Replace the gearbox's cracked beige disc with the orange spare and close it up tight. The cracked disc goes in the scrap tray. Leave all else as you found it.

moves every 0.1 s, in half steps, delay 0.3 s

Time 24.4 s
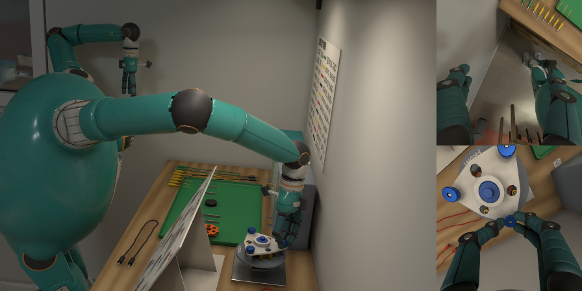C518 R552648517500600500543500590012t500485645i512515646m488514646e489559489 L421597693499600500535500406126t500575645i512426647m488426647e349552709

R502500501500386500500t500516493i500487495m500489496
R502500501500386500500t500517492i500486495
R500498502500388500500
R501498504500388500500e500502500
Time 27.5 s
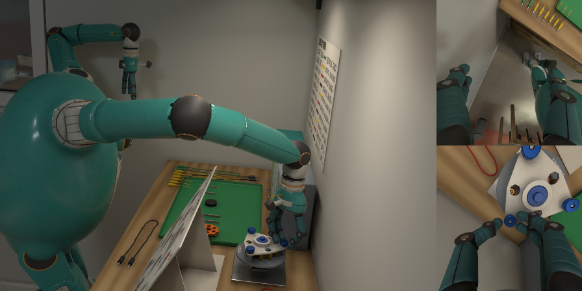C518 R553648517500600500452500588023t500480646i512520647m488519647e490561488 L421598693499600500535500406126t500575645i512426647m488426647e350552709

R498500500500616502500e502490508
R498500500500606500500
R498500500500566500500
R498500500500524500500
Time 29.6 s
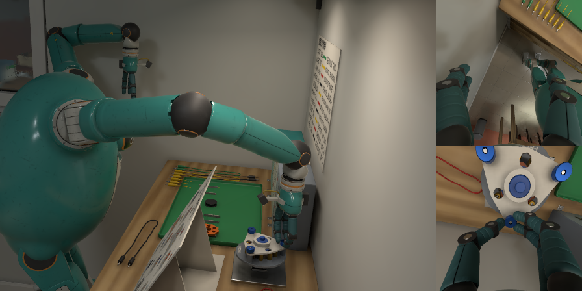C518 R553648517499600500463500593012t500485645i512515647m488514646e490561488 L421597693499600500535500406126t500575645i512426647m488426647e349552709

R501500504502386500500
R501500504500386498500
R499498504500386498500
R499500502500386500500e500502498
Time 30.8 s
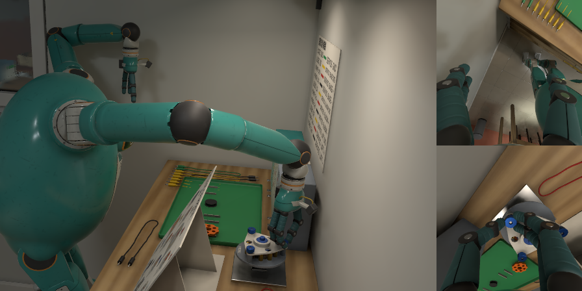C518 R553648518500600499424500434012t500485645i512514647m488514646e489564487 L421597693499600500535500406126t500575645i512426647m488426647e349552709

hold
R500500500500504500500t500505498i500495498m500496499
R500500500500514500500t500501500i500499500m500499500
R500500500500552500500t500499500i500501500m500501500
R502500500500592500500t500498500i500502500m500502500
R502500500500610500500t500497500i500504500m500504500
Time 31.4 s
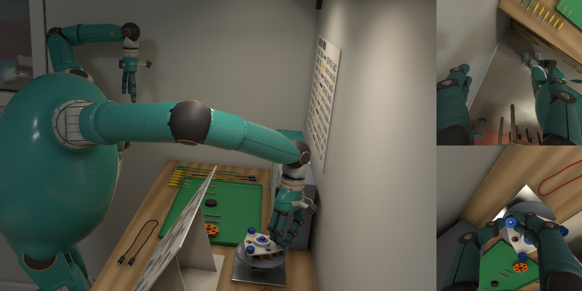C518 R553648518500600500421500438013t500484646i512515647m488515647e489564487 L421597693499600500535500406126t500575645i512426647m488426647e349552709

R501500498500614500500t500496500i500504500m500504500e501490506
R500500498500616500500i500504500
R500500498500616500500
R498500499500616500500
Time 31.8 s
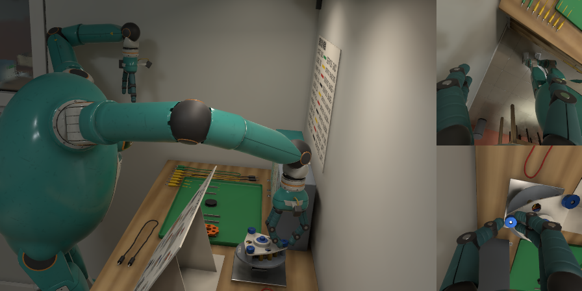C518 R553648518500600500400500510020t500481646i512518647m488518647e490563487 L421597693499600500535500406126t500575645i512426647m488426647e349552709

R498500499500614500500e499488504
R500500498500614500500i500500499
R498500499500616500500
R498500499500616500500i500499500
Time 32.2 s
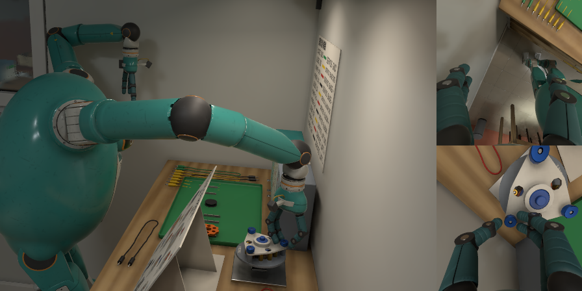C518 R553648517500600500443500582024t500479646i512521647m488520647e489561488 L421597693499600500535500406126t500575645i512426647m488426647e349552709

R498500499500614500500
R498500500500614500500e500486508
R498500500500608500500
R498500500500568500500
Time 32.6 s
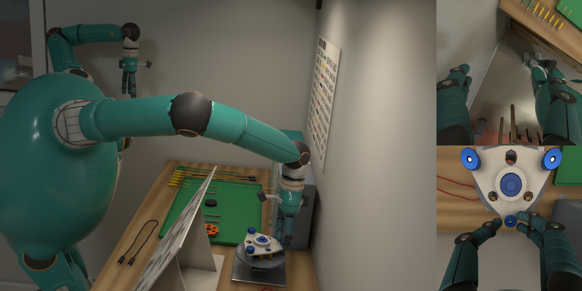C518 R552648517500600500526500597023t500479646i512520647m488520647e489560489 L421597693499600500535500406126t500575645i512426647m488426647e349552709

hold
hold
R500498500500500500500
hold
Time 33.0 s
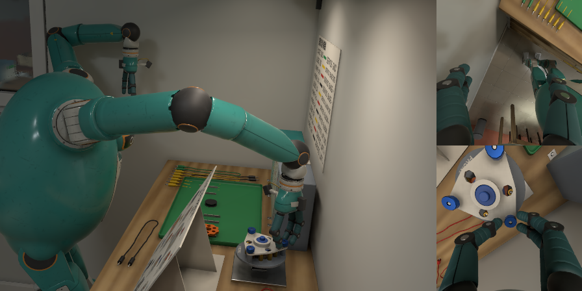C518 R552648517500600500570500571023t500479646i512520647m488520647e489558490 L421597693499600500535500406126t500575645i512426647m488426647e349552709

hold
hold
R500500500500496500500t500506500i500494500m500494500
R500500500500492500500
R500502500500492500500t500506500i500494500
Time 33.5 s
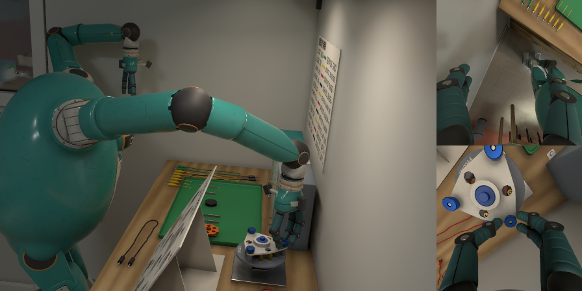C518 R552648517500600500570500571023t500479646i512520647m488520647e489558490 L421597693499600500535500406126t500575645i512426647m488426647e349552709

R500502500500486500500t500501500i500494500m500494500
R502500500500448500500t500505498i500497499m500497499
R501500498500408500500t500509496i500494497m500494497
R502500500500390500500t500513494i500492496m500493496
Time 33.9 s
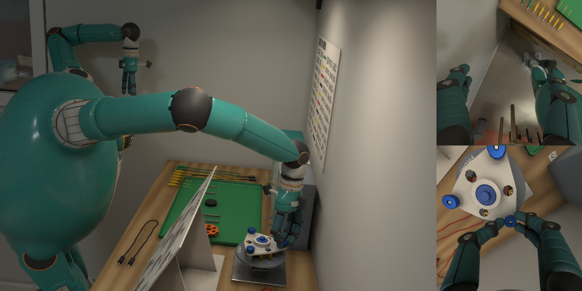C518 R552648517500600500566500575015t500484646i512515647m488516647e489558490 L421597693499600500535500406126t500575645i512426647m488426647e349552709

R502500500500386500500t500512495m500493497
R502498501500386500500i500491497e502504500
R502498501500386500500
R502498501500386500500
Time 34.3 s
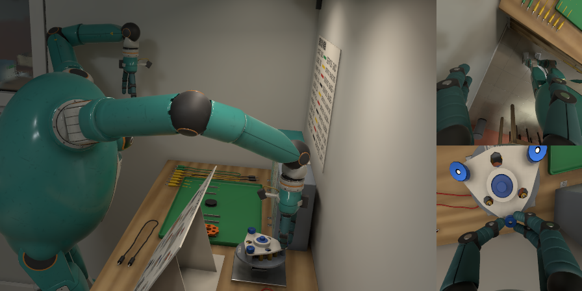C518 R552648517500600500505500600012t500485645i512514647m488514646e489561488 L421597693499600500535500406126t500575645i512426647m488426647e349552709

R502498501500386500500
R502498501500386500500
R501498504500386500500e500504500
R500500502500386500500
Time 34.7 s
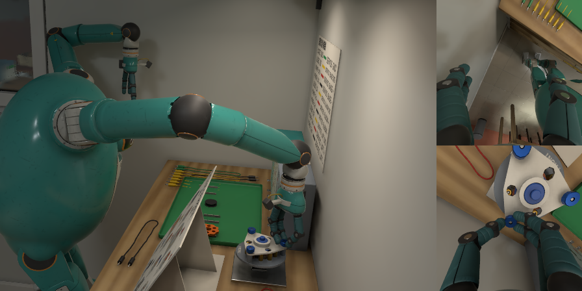C518 R553648517500600500428500569012t500486645i512515647m488514646e489562488 L421597693499600500535500406126t500575645i512426647m488426647e349552709

R500500502500386500500
R499500502500386500500
R499498502500394500500
R498498500500432500500e500500498
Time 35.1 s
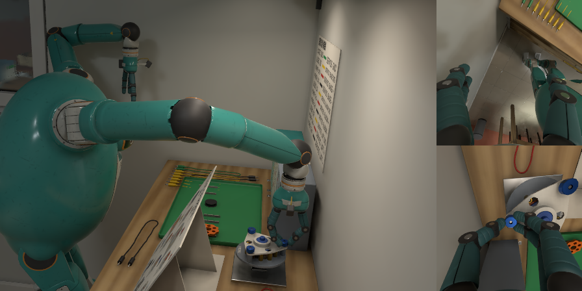C518 R553648518500600500400500490012t500486645i512515647m488514646e490564487 L421597693499600500535500406126t500575645i512426647m488426647e349551709

R500498500
hold
hold
R500500500
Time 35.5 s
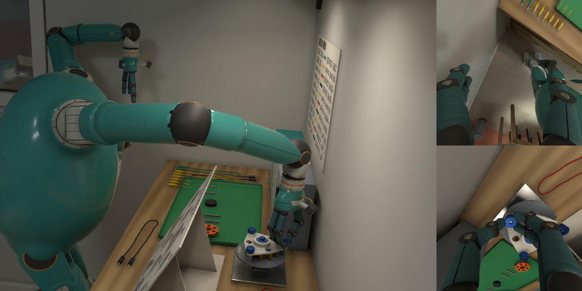C518 R553648518500600499425499434012t500486645i512515647m488514646e490565487 L421597693499600500535500406126t500575645i512426647m488426647e350552709

Rt500508497i500492497m500494498
R500498500500502500500t500503499i500497499m500498499
R500500500500514500500t500499500i500501500m500501500
R502500500500554500500t500498500i500502500m500502500
R501500498500592500500t500497500i500504500m500503500
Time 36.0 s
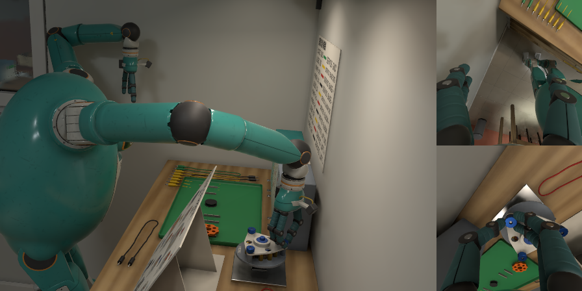C518 R553648518500600499424499435012t500485645i512515647m488514646e489564487 L421597693499600500535500406126t500575645i512426647m488426647e349552709

R501500498500610500500t500496500i500505500m500504500e501490506
R500500498500614500500
R500498500500616500500m500502500
R500500498500616500500t500498500
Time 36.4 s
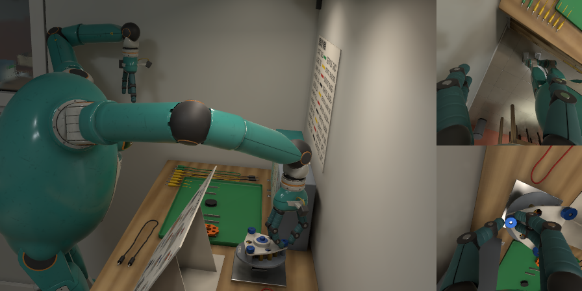C518 R553648518499600500401499488019t500482646i512518647m488518647e490564487 L421597693499600500535500406126t500575645i512426647m488426647e349552709

R500500498500616500500i500500499
R498500499500614500500e501488506
R498500499500614500500
R498500500500616500500
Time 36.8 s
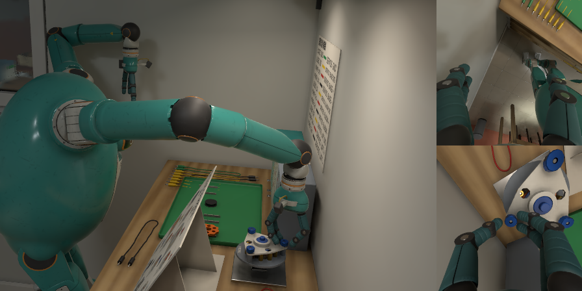C518 R553648518500600500427500568024t500479646i512521647m488520647e489562488 L421597693499600500535500406126t500575645i512426647m488426647e349552709

R498500499500616500500
R498500499500616500500
R498500499500614500500e502488508
R498500500500606500500
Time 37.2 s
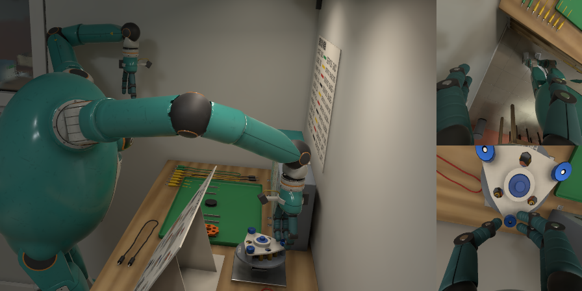C518 R552648517500600500504500600024t500479646i512520646m488520647e489560488 L421597693499600500535500406126t500575645i512426647m488426647e349552709

R499500502500568500500
hold
hold
R500500498500500500500
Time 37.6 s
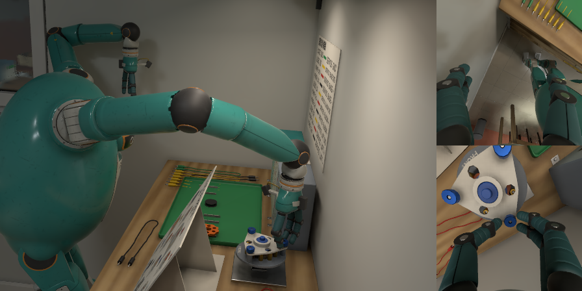C518 R552648517500600500569500572024t500479646i512520646m488520647e489558490 L421597694499600500535500406126t500575645i512426647m488426647e349552709

hold
R500500500t500504500i500497500m500496500
R500500500500496500500t500505500i500490500m500495500
R500500500500492500500t500505500m500495500
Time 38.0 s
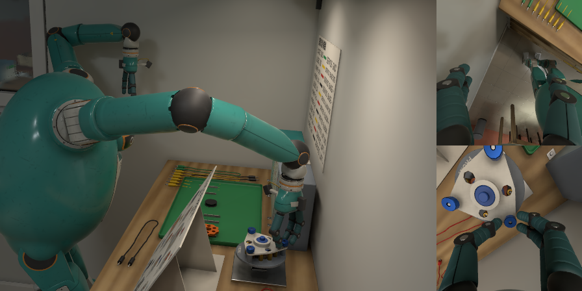C518 R552648517500600500570500571024t500479646i512520646m488520647e489558489 L421597693499600500535500406126t500575645i512426647m488426647e349552709

R500500500500492500500t500505500i500496500m500495500
R500500500500486500500t500501500i500501500m500495500
R501500498500448500500t500504498i500496498m500497499
R501500498500408500500t500508496i500492497m500495497
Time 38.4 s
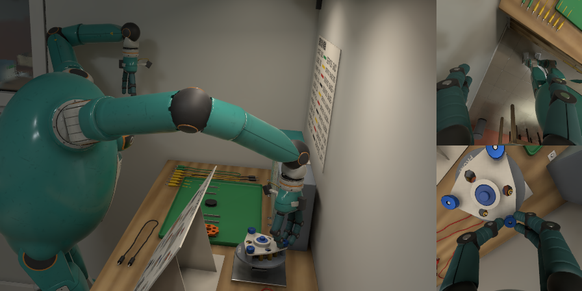C518 R552648517500600500567500574015t500483646i512515647m488515647e489558489 L421597693499600500535500406126t500575645i512426647m488426647e349552709

R502500500500390500500m500496498
R502498500500386500500t500508497i500491497m500496498e504508499
R502498501500386500500t500508497i500491497m500495498
R502498501500386500500t500509497i500490497m500494498
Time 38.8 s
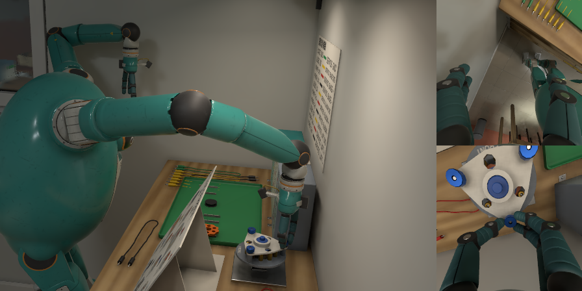C518 R552648517500600500516500599013t500484645i512515647m488514646e489560488 L421597693499600500535500406126t500575645i512426647m488426647e349552709

R502498501500386500500t500510496i500490496
R502498501500386500500e502504501
R502498501500386500500
R500498502500386498500
